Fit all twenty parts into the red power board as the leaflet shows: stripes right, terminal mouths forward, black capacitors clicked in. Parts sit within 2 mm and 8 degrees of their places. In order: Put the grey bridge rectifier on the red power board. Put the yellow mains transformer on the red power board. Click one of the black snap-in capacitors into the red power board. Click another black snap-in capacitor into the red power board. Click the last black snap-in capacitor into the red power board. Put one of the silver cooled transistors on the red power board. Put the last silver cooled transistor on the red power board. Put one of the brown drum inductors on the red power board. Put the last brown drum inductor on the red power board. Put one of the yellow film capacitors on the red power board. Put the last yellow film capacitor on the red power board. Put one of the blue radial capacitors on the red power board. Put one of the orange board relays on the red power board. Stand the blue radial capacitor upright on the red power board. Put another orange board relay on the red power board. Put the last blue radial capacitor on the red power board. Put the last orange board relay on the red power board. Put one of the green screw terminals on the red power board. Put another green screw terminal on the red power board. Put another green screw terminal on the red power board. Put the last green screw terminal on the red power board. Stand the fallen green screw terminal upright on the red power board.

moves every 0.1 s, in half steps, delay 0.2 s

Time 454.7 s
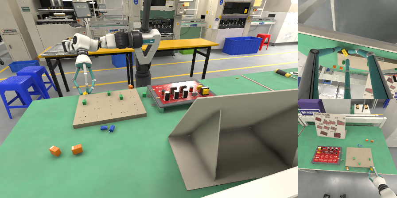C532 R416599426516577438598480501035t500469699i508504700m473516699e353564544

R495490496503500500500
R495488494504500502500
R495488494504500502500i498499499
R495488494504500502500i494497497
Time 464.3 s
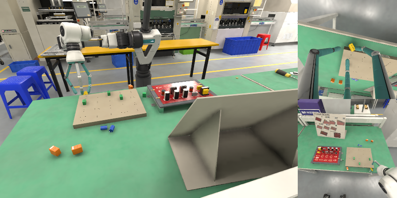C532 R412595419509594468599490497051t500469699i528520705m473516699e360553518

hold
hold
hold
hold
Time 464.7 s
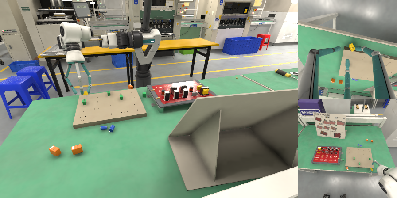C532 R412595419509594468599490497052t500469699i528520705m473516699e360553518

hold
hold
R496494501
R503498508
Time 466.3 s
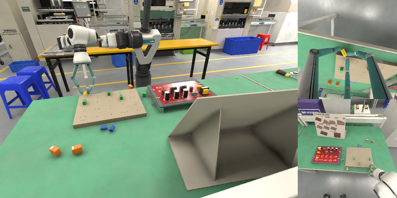C532 R417598427508594468599490497031t500469699i499504697m473516699e358555522

R490494507491524484500
R490496507489530481500
R489496508487534479500e486522545
R489496508487534479500e486524545
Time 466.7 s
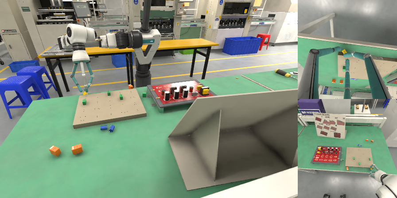C532 R415596428511593464598484488036t500469699i490497692m473516699e357556526

R489496508487534479500e487526544
R489496508489534478500e489522543
R491496509487530479500e490520540
R492496506489528481500e493518538
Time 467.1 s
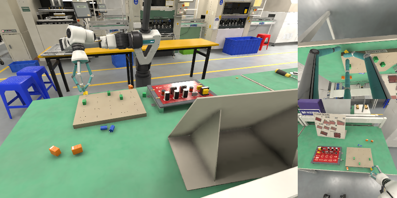C532 R413596428513588455592472471036t500469699i490497691m473516699e355559533

R495496506491524484500
R496496505492520486500
R498498504
hold
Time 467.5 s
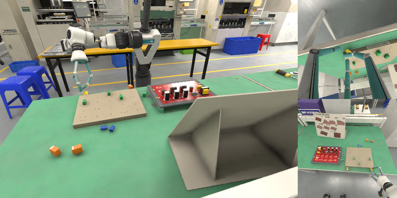C532 R412595428515584448583461460036t500469699i490497691m473516699e354562539

hold
hold
Rt500513500i505501503m508495500
Ri519508506
Rt500511500i519509506
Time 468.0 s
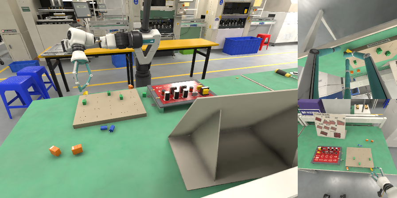C532 R412595428515583446580458457036t500469699i490497691m473516699e353563541

Ri518509504
Ri514508503
hold
hold
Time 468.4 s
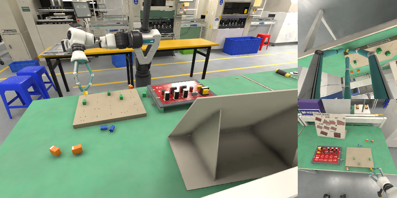C532 R412595428515583446580458457021t500482700i509505698m481511699e353563541

hold
hold
R502504499
R502512496500502500500
R502516493
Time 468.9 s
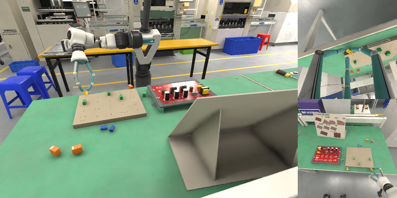C532 R412595428515583446580458457028t500482700i519511700m481511699e353563541

R504516495
R504512495
R504510495
R504508495
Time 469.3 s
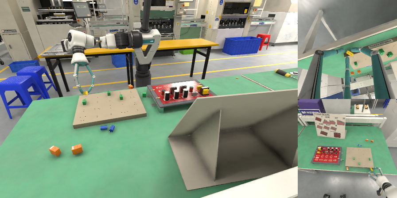C532 R412598427515583446579458456028t500482700i519511700m481511699e353563541

hold
hold
R503498500
hold
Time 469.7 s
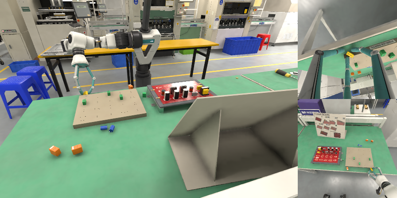C532 R412600426515583446579458456028t500482700i519511700m481511699e353563540

R501498502
hold
Rt500499500
Rt500501500i481489495m518489496
Rt500518497
Ri482490495m518490495
Ri480490493m520490493
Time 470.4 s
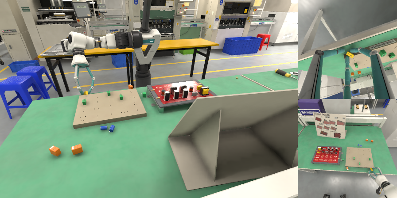C532 R412600426515583446579458456015t500484699i511506698m489506698e353563540

Rt500507498i478491491m521491492
Ri478492491m520492493
Ri478494491m520495493
Rm519497494
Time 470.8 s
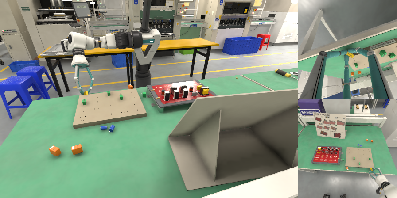C532 R412600426515583446579458456005t500494699i511502699m490502698e353563540

Ri479495492m519498494
hold
hold
R504494502
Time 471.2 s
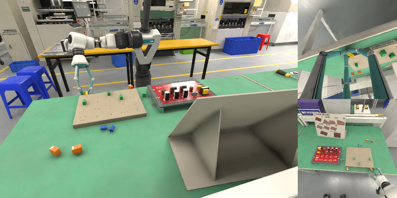C532 R412600426515583446579458456005t500494699i510502699m490501698e353563540

R506492501
R506490501503498500500
R504488499504498502500
R504488499506498501500i479496492
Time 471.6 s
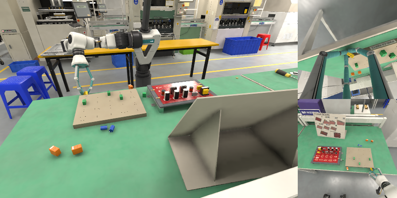C532 R412600426514583446579458456005t500494699i511502699m490501698e353563540

R504486499506500501500
R504486499
R504484499504500502500
R504484499504500502500
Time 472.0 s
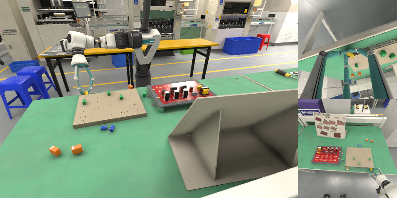C532 R412600426514585449580460455005t500494699i511502699m490501698e354562538

R504482499506500501500
R504484499506500501500
R504484499
R504484499506500501500
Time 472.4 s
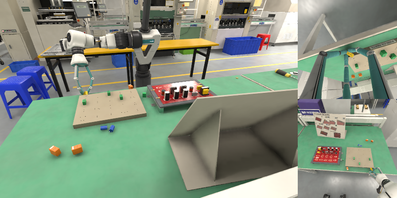C532 R412599426513587452580462454006t500493699i512501699m491500698e354561536

R504484499507498502500
R506484498507498502500
R505484496507500502500
R505484496507500502500
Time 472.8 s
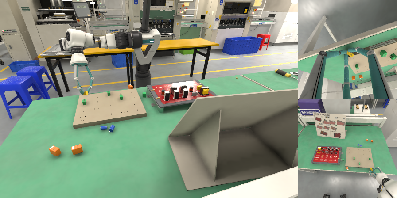C532 R412599426512589455581465452007t500492700i512501699m492500698e355560533

R506486495508500501500i481499494m516499495
R505490494508500501500
R505490494508500501500
R504492495508500501500t500505498
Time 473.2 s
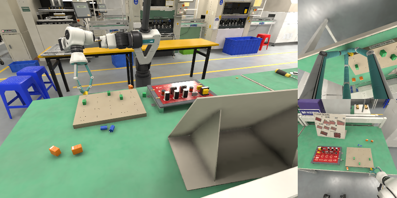C532 R412598426511591460581468451002t500494699i510500699m493500698e356558530

R504492495508500501500t500506498
R504492495507500502500
R504492495508500504500
R504492495508500504500
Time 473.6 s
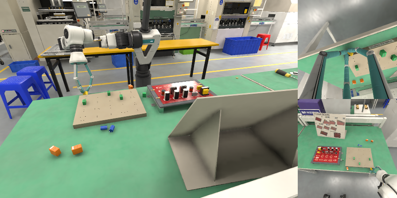C532 R412598426510593464581472449003t500494699i511500699m493500698e357557526

R504492495508500501500
R504492495508500501500
R502492496507500502500
hold
